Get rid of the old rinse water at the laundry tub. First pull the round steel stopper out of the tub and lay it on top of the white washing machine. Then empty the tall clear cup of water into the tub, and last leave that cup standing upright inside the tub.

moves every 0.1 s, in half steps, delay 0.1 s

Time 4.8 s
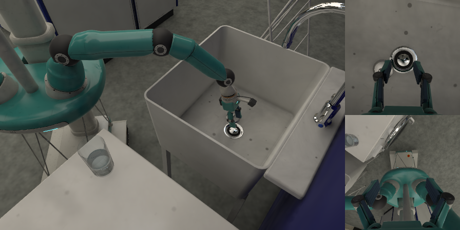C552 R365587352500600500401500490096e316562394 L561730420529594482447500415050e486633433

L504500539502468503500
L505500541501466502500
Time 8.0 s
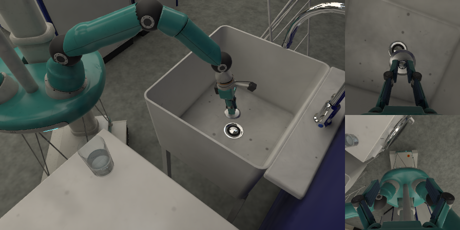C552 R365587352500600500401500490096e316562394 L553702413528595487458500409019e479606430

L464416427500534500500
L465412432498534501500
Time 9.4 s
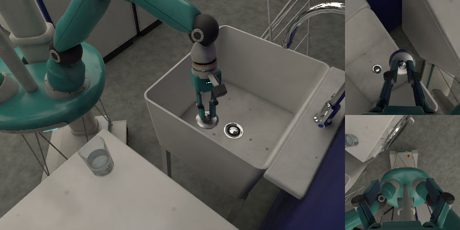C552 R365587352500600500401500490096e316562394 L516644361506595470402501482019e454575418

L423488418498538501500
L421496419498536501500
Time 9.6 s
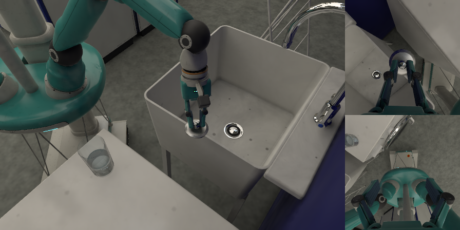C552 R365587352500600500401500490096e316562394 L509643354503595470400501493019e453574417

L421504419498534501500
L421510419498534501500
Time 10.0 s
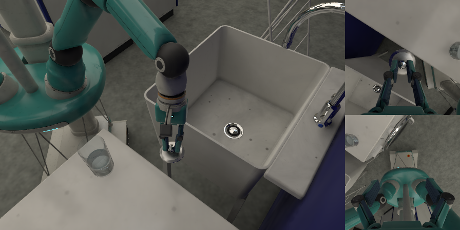C552 R365587352500600500401500490096e316562394 L490646335494595470402500522019e450576407

L429532426500532500500
L436544436498528501500
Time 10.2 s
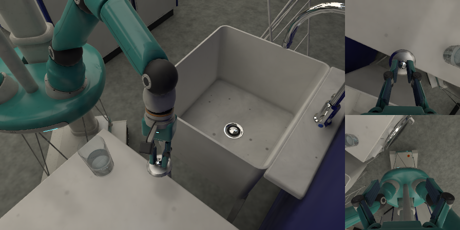C552 R365587352500600500401500490096e316562394 L482650326490595472406500534019e450578402

L447554447498522501500
L464556464498516501500
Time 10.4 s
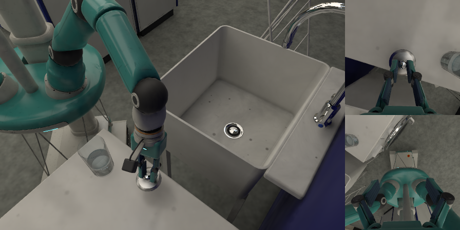C552 R365587352500600500401500490096e316561394 L477654322488595472409500541019e450579399

L479552478498510501500
L490540490
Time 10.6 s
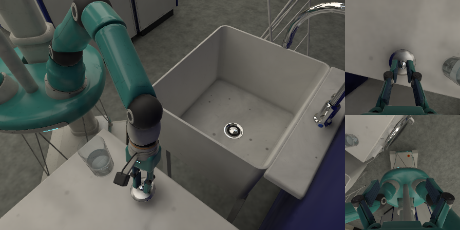C552 R365587352500600500401500490096e316562394 L474661318486595473411500545019e450582395

L496528498
L500512503
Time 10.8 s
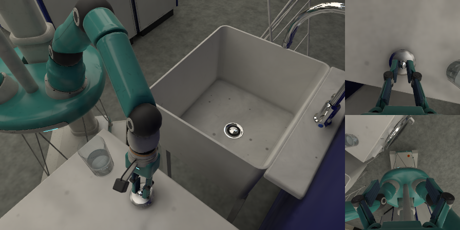C552 R365587352500600500401500490096e316562394 L473665317485595473411500546019e451584393

hold
hold
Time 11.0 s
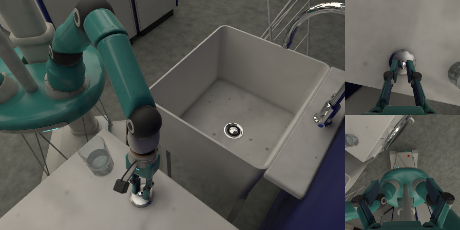C552 R365587352500600500401500490096e316561394 L473666317486595472411500546019e451584393

hold
L501502502
L501504502
L501508502
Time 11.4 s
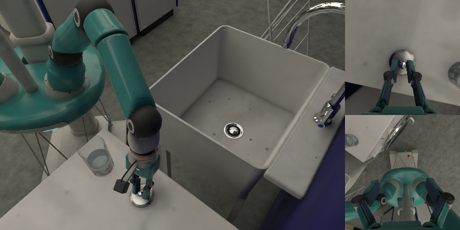C552 R364587352500600500401500490096e316561394 L473666317486595472411500546019e451584393

L501510502
L500498500
R502498499
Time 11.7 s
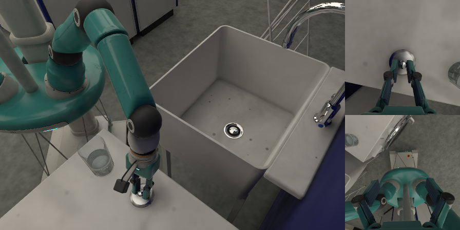C552 R364587352500600500401500490096e316561394 L473666317486595472411500546019e451584393

hold
hold
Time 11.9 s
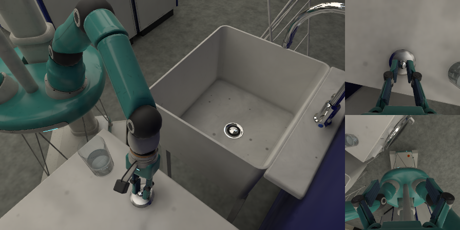C552 R365588352500600500401500490096e316562394 L473666317486595472411500546019e451584393

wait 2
L500498503500500500525
hold
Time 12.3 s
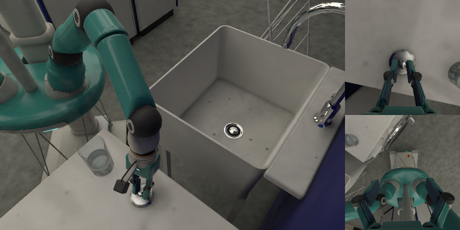C552 R365587352500600500401500490096e316562394 L473666317486595472411500546019e451584393

hold
hold
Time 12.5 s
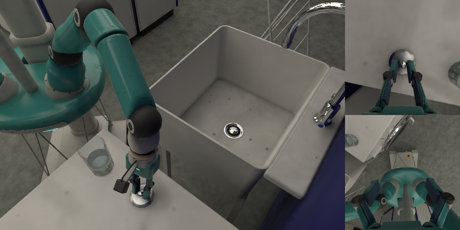C552 R365588352500600500401500490096e316562394 L473666317486595472411500546024e451584393

L500496500
hold
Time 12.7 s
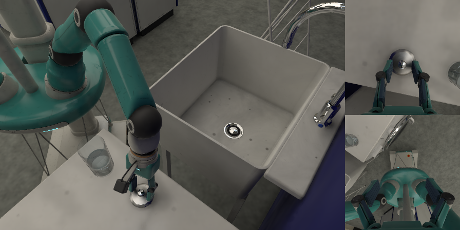C552 R365587352500600500401500490096e316562394 L473666317486595472411500546044e451584393

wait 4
L500496503
hold
hold
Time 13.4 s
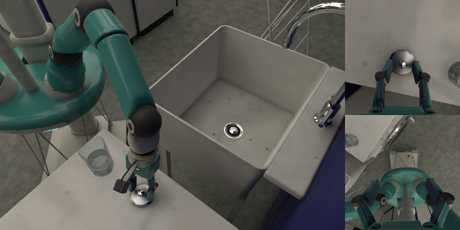C552 R365587352500600500401500490096e316562394 L473666317486595472411500546044e451584393

L500480503500500500513
L500460507498502501526
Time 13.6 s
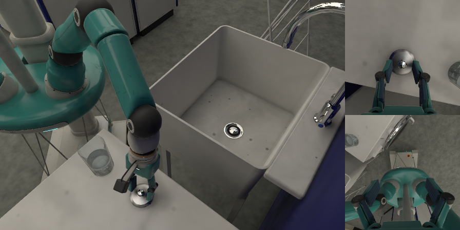C552 R365588352500600500401500490096e316562394 L473665317485595473411500546044e451584393

L498440521491504504500
L494434536483506507533
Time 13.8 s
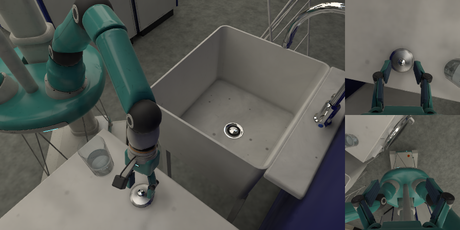C552 R365588352500600500401500490096e316562394 L473659319484594470412500547062e450581397

L493444552477506512500
L491462559473508517521
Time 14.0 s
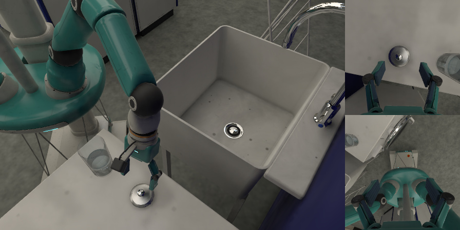C552 R365587352500600500401500490096e316562393 L472653324480591463413501549083e449576404

L489478563470508520500
L483484565470508520500
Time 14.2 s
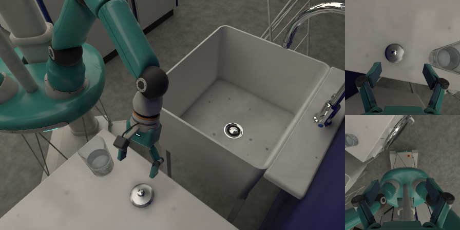C552 R365587352500600500401500490096e316562393 L471651329474586456414500551093e449574408

L474484566471506518500
L464480563471506518500
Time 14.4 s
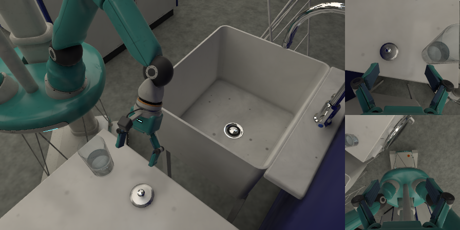C552 R365587352500600500401500490096e316562393 L468650338466576446415500553096e448570418

L456474562470502520500
L449470559471500518500
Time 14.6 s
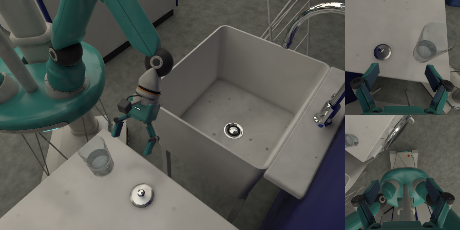C552 R365587352500600500401500490096e316562393 L465648343461570440416500554096e447569421

L449470552475500516500
L453474544478498514500
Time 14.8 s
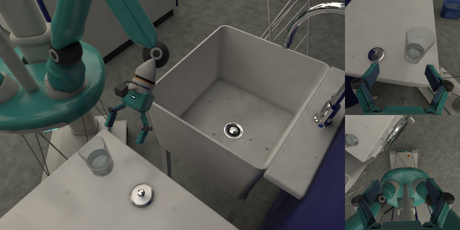C552 R365587352500600500401500490096e316562393 L458644351457558431415501553096e442565428

L464480532484498512500
L475486520490500507500
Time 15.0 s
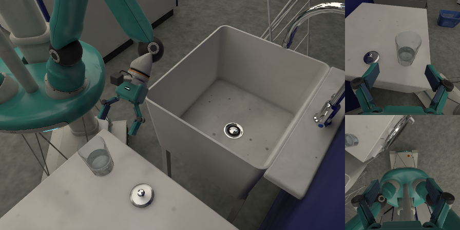C552 R365587352500600500401500490096e316562393 L454642354456552427415501552096e439564431

L487490509495500504500
hold
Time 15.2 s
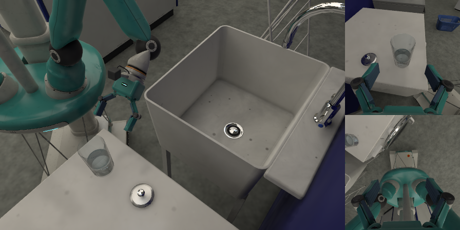C552 R365587352500600500401500490096e316562394 L453641356455549426415501552096e438563432

hold
hold
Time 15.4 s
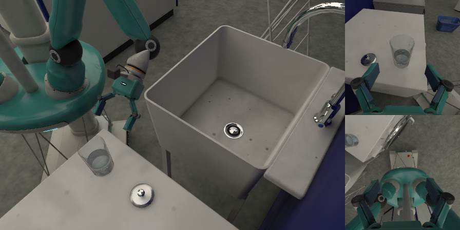C552 R365587352500600500401500490096e316562394 L452641356455549425415501552096e438563432

L493504490
L486512478
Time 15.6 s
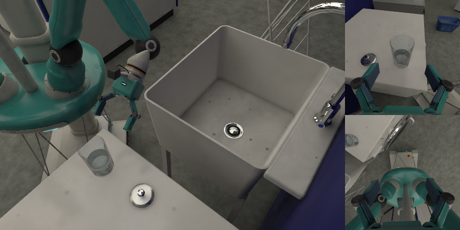C552 R365587352500600500401500490096e316562394 L452641355455549426415500552096e438563432

L477522462
L470530452
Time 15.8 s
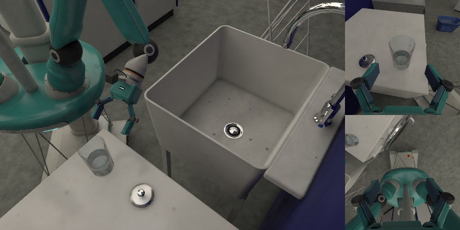C552 R365587352500600500401500490096e316562394 L450644352455549426415500552096e439564431

L468532446
L469530448500500500500
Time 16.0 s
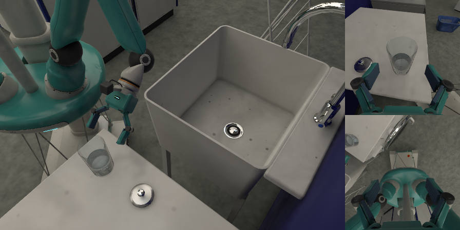C552 R365587352500600500401500490096e316561394 L446648345454549426415500552096e443566426

L474526457
L478520467
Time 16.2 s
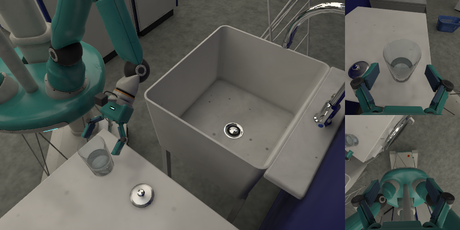C552 R365587352500600500401500490096e316561394 L443652340454549426415500553096e445568422

L485514476
L488508484
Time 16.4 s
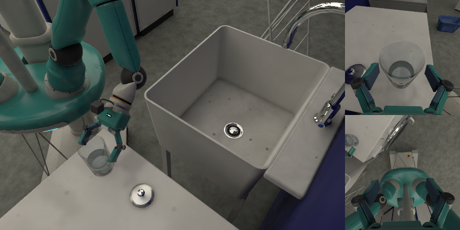C552 R365587352500600500401500490096e316561394 L441654337454549426415500553096e446569420

L494502492
hold
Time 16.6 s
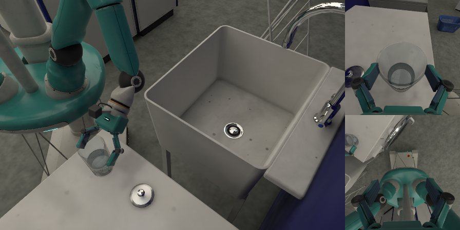C552 R365587352500600500401500490096e316562394 L441654336454549426415500552096e446569419

hold
L501496502500500500460
L501498502500500500460
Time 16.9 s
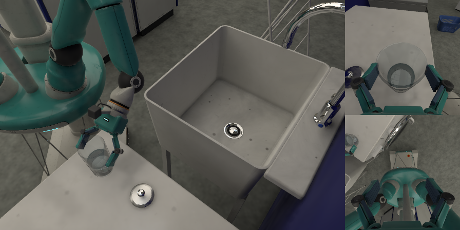C552 R365587352500600500401500490096e316562394 L441654336454549426415500552096e446569419

L500498500500500500460
L500496500500500500460
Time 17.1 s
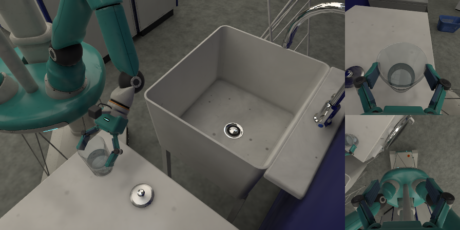C552 R365587352500600500401500490096e316562394 L441654336454549426415500552086e446569419

L500496500500500500460
L498496501500500500460
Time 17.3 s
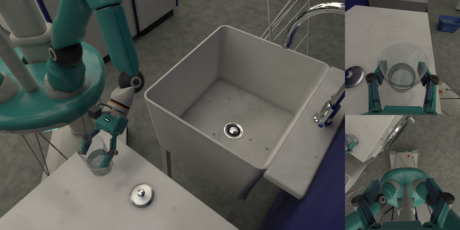C552 R365587352500600500401500490096e316562394 L441654336454549426415500552068e446569419

L498496501500500500490
L498496501500500500490
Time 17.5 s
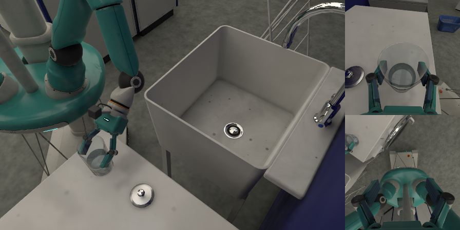C552 R365587352500600500401500490096e316562394 L441654336454549426415500552067e446569419

L500496500500500500490
hold
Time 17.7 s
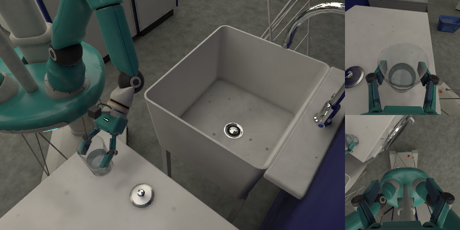C552 R365587352500600500401500490096e316562394 L441654336455549426415500552067e446569419

hold
hold
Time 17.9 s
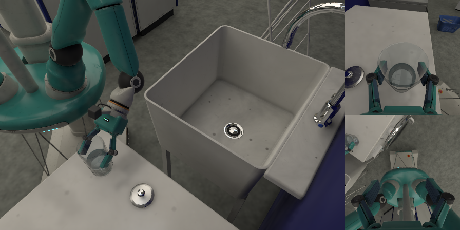C552 R365587352500600500401500490096e316562394 L441654336454549426415500552067e446569419

hold
L502482503
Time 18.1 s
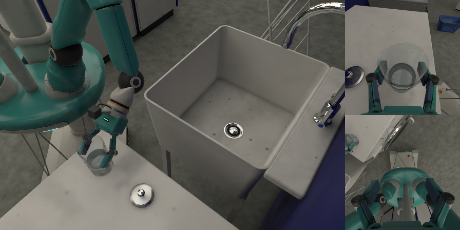C552 R365587352500600500401500490096e316562394 L441654336454549426415500552067e446569419

L508464507500498500500
L521442515500492500500
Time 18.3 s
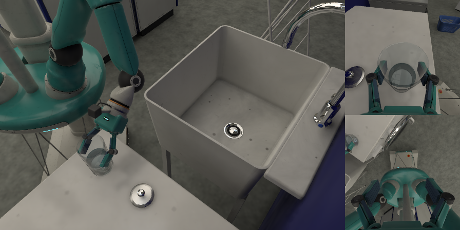C552 R365588352500600500401500490096e316562394 L441651336455550426414500552067e444568421

L538430524500486500500
L560432538500478500500
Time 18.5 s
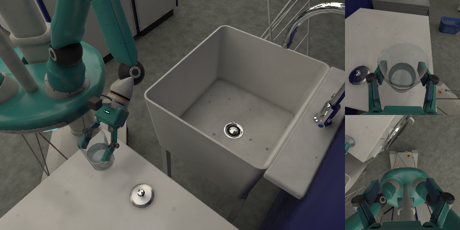C552 R365588352500600500401500490096e316562394 L444646338458550424413500549067e443566423

L577440548498472501500
L586450553497468500500
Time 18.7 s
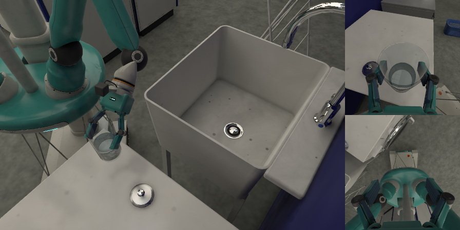C552 R365587352500600500401500490096e316562393 L451639342465550421409500541067e438563429

L590458556499466498500
L591464557500466500500
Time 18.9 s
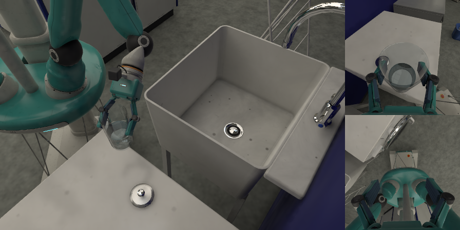C552 R365587352500600500401500490096e316562393 L461635348475549417404500529067e434562434

L594470558500466500500
L597476558501464502500
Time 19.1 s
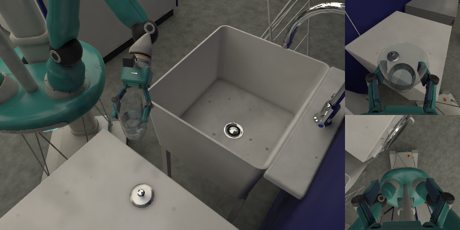C552 R365587352500600500401500490096e316562393 L473631356488549414401500514067e430560437

L597482558500464503500
L597488558499464506500
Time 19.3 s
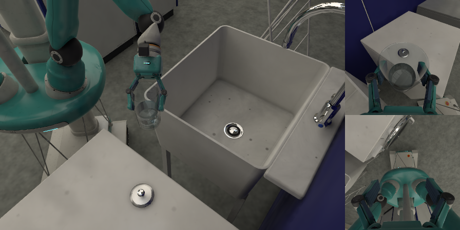C552 R365587352500600500401500490096e316562394 L481629361496549413400499504067e430560437

L599498557499464508500
L600510556498464511500
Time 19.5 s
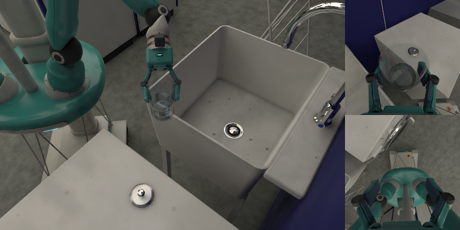C552 R365587352500600500401500490096e316562394 L491628367506549413400497491067e430560437

L597520555495464514500
L595530552493466518500
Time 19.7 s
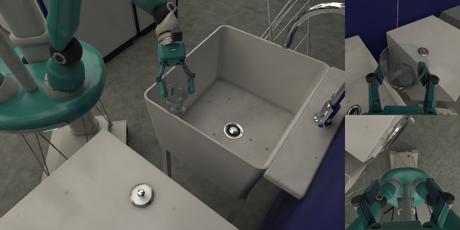C552 R365587352500600500401500490096e316562394 L504631374517548414403490476067e436562436

L591538547491468521500
L586548543489470523500
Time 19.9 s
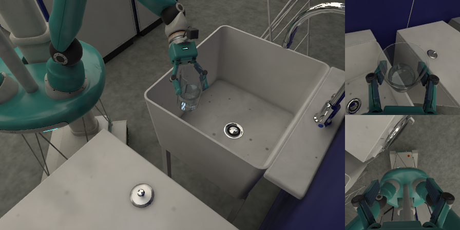C552 R365587352500600500401500490096e316561394 L514635379523547415408482465067e442565436

L578556539488472524500
L573564536486476528500
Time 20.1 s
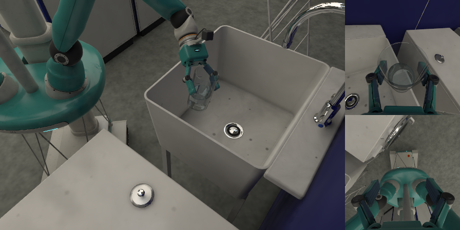C552 R365587352500600500401500490096e316561394 L520639382527546415412475459067e446567436

L568568532485478531500
L562570527485480531500
